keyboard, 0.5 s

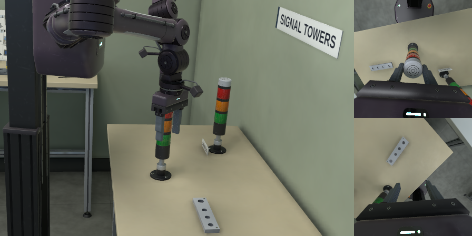R 15 507 1268, 0 100 0, -57 0 -82, 68. L 5 489 1534, 0 100 0, 9 0 100, 49. Base. Camera 1538, 3 34 94, 100 -8 0

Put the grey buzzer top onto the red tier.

L> d1 r6 z15
